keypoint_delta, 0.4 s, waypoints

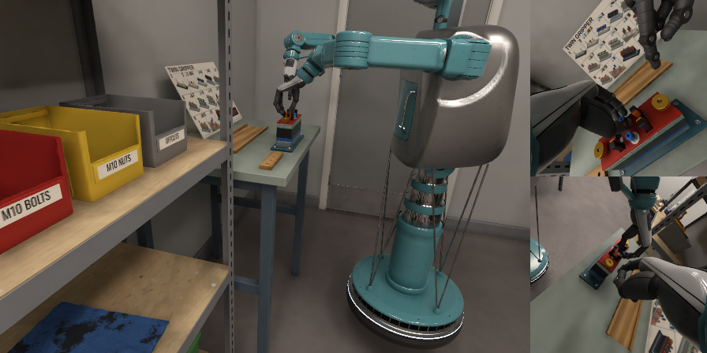R 110 197 1414, 3 99 11, -29 12 -95, 0, tips 32 78 95, 29 110 122, 6 40 64. L 87 239 1245, -2 100 1, 96 3 -29, 8, tips 15 -36 124, 24 -59 125, 6 -58 125. Base. Camera 1210, 1 37 93, 100 -3 0

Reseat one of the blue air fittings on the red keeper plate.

R501500502499500498499500498t500500500i500500500m500499501 L500488500496500501504500499t500500500i500500500m500500500 B500500500
